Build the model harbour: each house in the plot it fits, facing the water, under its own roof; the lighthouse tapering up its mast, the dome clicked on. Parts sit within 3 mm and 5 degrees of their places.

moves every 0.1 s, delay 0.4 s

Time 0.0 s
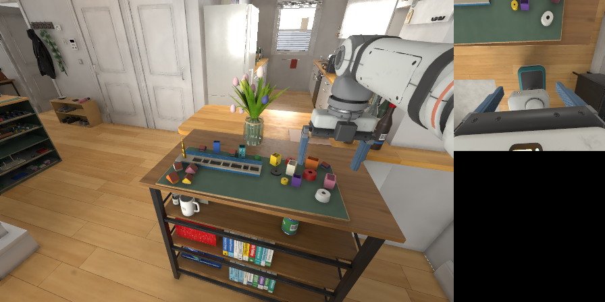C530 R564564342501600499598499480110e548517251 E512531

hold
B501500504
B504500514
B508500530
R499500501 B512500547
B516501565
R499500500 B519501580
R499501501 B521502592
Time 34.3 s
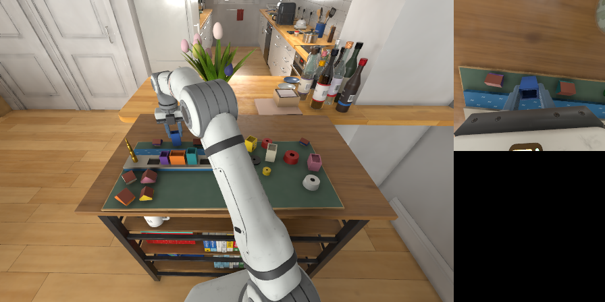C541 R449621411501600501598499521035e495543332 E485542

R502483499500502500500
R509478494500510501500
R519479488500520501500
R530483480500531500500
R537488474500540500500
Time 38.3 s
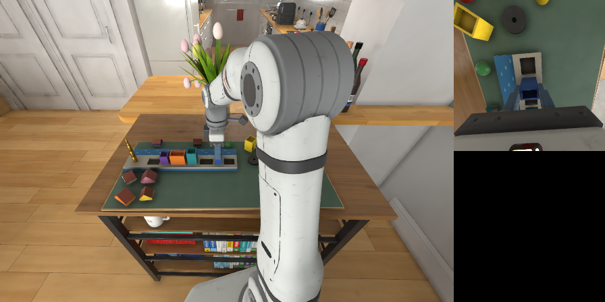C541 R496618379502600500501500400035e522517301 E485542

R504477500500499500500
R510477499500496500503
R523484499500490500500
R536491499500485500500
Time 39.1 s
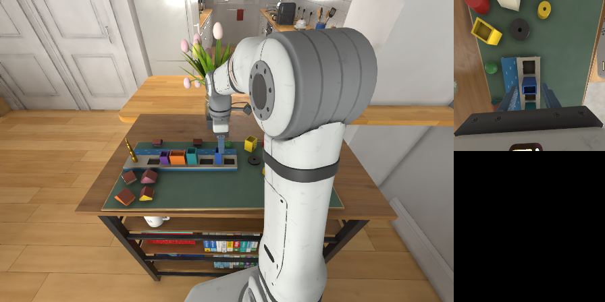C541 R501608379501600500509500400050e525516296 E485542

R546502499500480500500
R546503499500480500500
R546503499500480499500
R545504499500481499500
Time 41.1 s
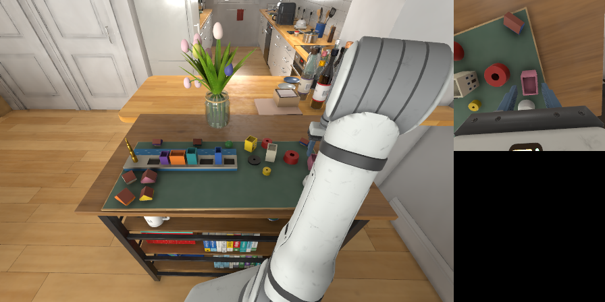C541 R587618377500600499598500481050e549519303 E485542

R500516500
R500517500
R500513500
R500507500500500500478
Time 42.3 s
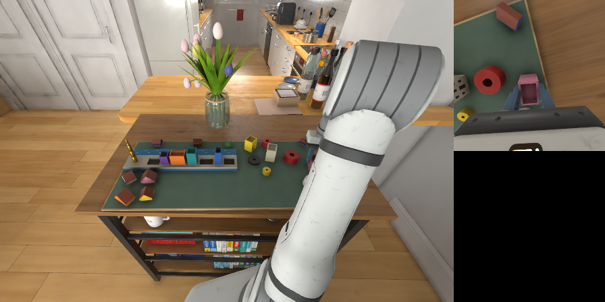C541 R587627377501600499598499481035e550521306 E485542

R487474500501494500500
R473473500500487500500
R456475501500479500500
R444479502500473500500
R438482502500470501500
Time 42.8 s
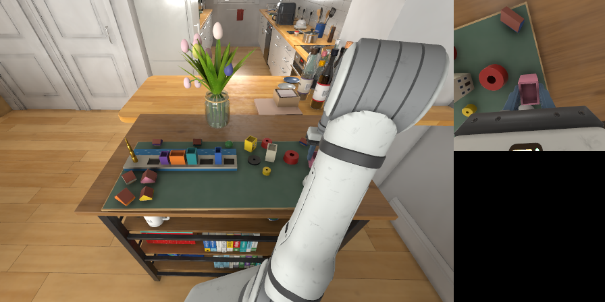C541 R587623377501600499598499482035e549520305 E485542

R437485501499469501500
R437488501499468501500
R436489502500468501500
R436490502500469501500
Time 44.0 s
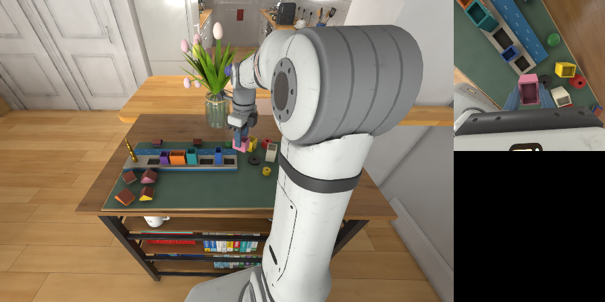C541 R513603378501600500547499588035e529515292 E485542

R474516501500487500500
R488527501
R496536501500498501500
R500533501
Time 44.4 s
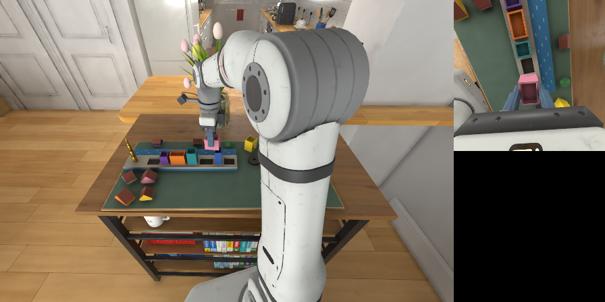C541 R491603379501600500511500599035e522516296 E485542

R501524500
R500512500
R500504500
hold
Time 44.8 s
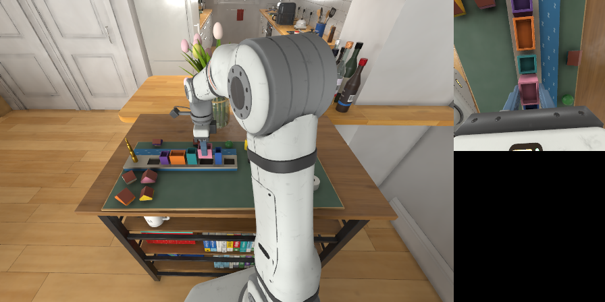C541 R484616379501600500499500600035e518518301 E485542

hold
R500500499
R500502499
R500504500
R500505500500500499500
R500504500
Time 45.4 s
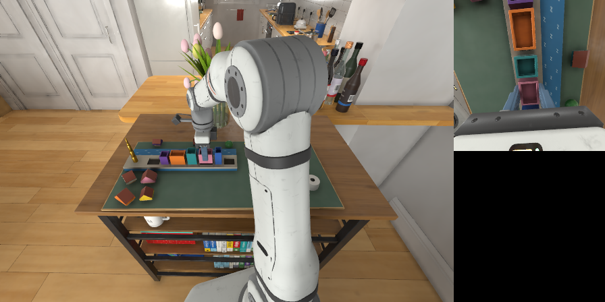C541 R484620379500600500499500600035e517519304 E485542

R500504500
R500504500
R500504500
R500503500
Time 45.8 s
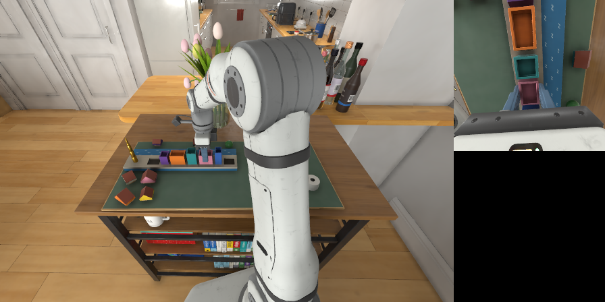C541 R484622379501600500499500600035e517519304 E485542

hold
hold
R500500500
hold
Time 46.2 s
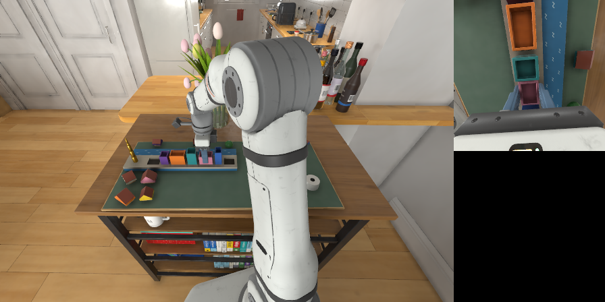C541 R484624379501600500499500600035e516520305 E485542

hold
hold
R500500500500500500514
R500500500500500500512
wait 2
R500497500
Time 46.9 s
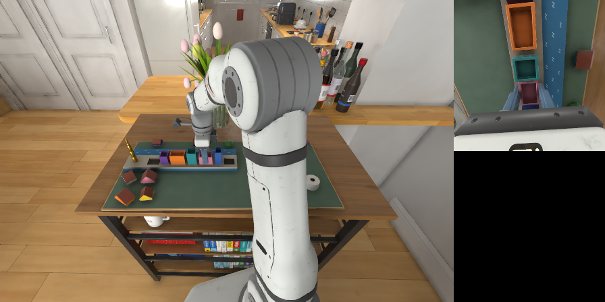C541 R484624379501600500499500600035e516520305 E485542

R500490499
R502481500500501500500
R504472502500505500500
R510470505500513500503
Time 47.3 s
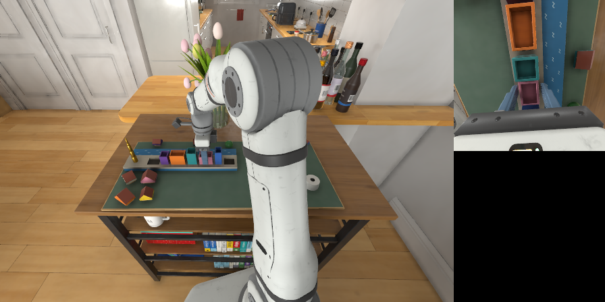C541 R484624379501600500499500600047e516520305 E485542

R518476509500526500500
R525484513500535500500
R528491516500540500500
R529495516500541500500
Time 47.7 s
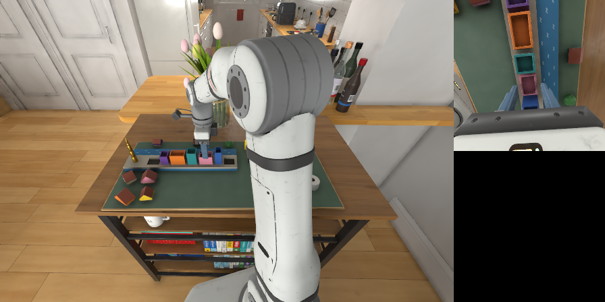C541 R485615380501600500504500600047e518518302 E485542

R530496516500542500500
R530498515500542500500
R530500516500542500500
R529502516500541500500
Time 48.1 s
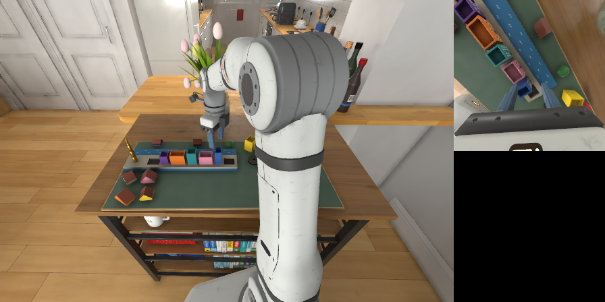C541 R494609385501600500547500588050e521518302 E485542

R529503516500541500500
R530503516500542499500
R530505515500542499500
R528507515501540500500
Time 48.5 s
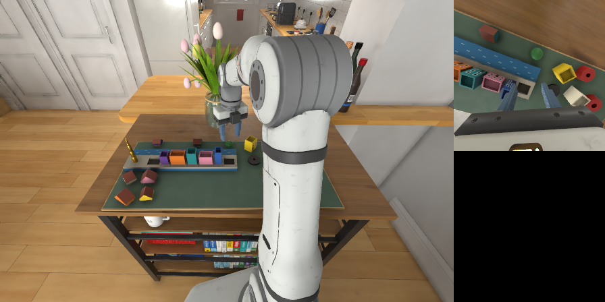C541 R509608392501600500593500537050e525519306 E485542

R525509514501536500500
R521510511500530500500
R514511507500520500500
R507509503500511499500
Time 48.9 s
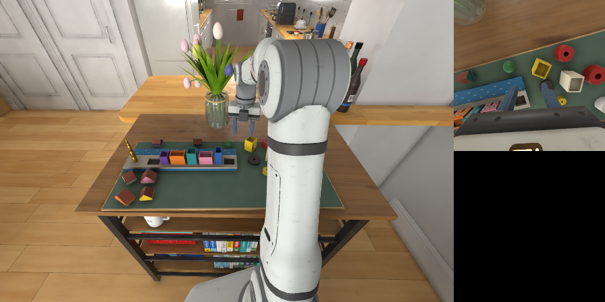C541 R521610399501600499597499477050e528521311 E485542

R503504501
hold
hold
hold
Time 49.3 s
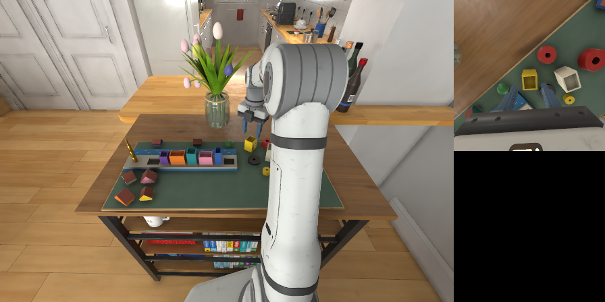C541 R529614403501600500582499442050e530523316 E485542

R500507500
R500514500
R500520500
R500520500
R500515500
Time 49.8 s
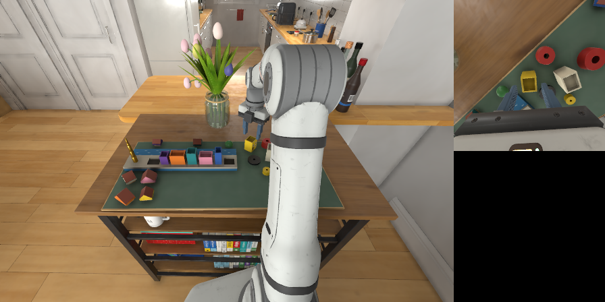C541 R529615403501600500581499441050e531524317 E485542

R500509500501500501478
R500504500
R500502500500500500500
hold
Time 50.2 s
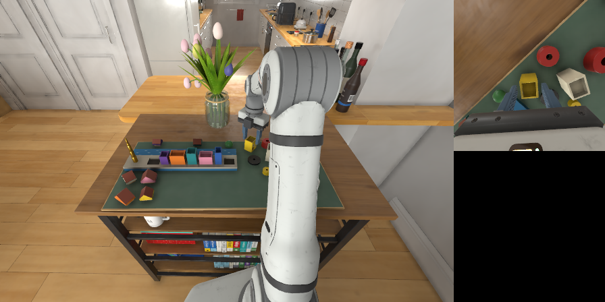C541 R529621403501600500581499441050e531525319 E485542

hold
hold
hold
R500491499500500500490
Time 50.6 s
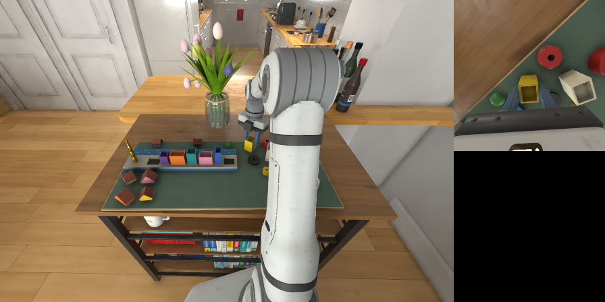C541 R529625404501600500581499441035e531525320 E485542

R499481499500498500500
R496475495500488500500
R491474491500476500500
R487477486500465500500
R485480484500459500500
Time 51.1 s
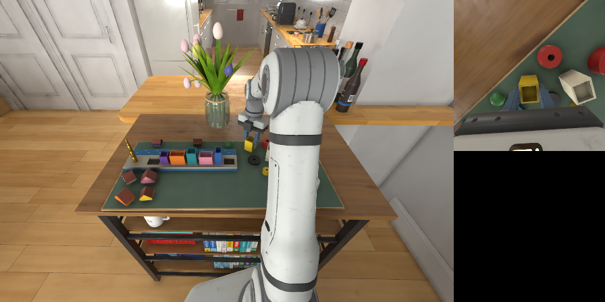C541 R529624403501600500581499441035e531525319 E485542

R484483483500456500500
R484485483499456500500
R484486483499456500500
R484487484500456500500
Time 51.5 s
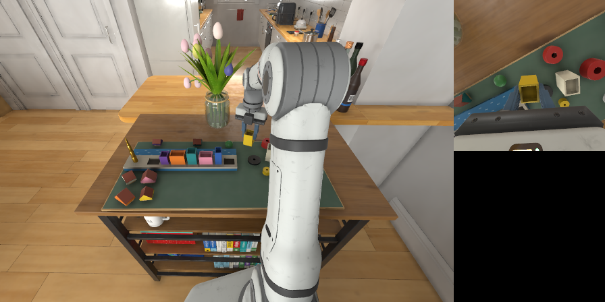C541 R526613400501600500595499469035e530522313 E485542

R484489483500456500500
R484490483500456500500
R484491483500455500500
R485493483499456500500
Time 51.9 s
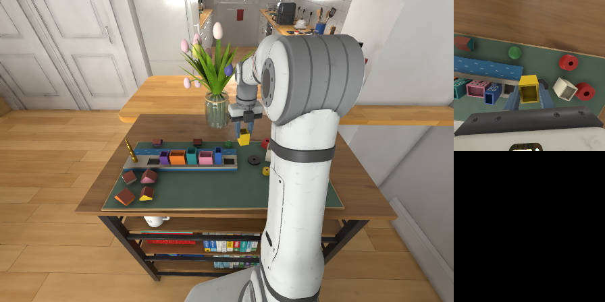C541 R519607393501600500594499533035e528519305 E485542

R486496484499459500500
R487500487500464500500
R490509490500474501500
R494519494500484501500
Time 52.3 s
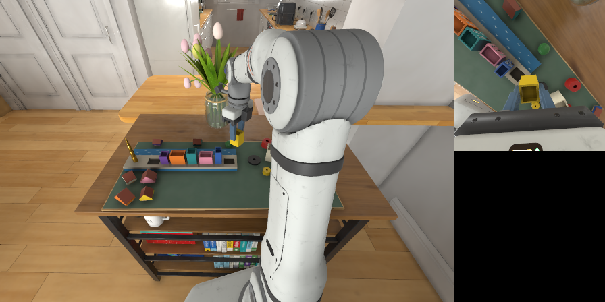C541 R512603386501600500554499584035e527516298 E485542

R498531498500493500500
R500536500500498500500
R500529500
R500518500
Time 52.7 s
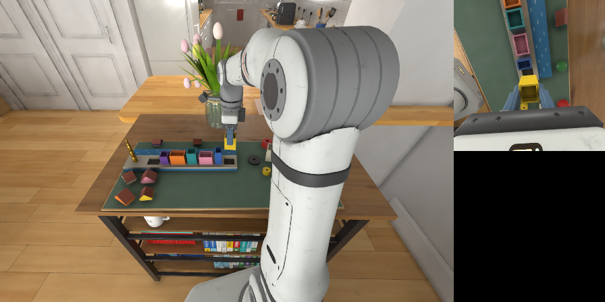C541 R507603380500600500506500600035e526515294 E485542

R500507499
R500502499
hold
hold
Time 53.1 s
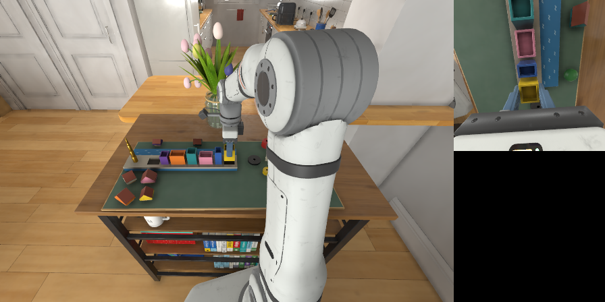C541 R506616379500600499499501600035e525517298 E485542

hold
R500501501
R500504501
R499505501
R500504500
R500504499
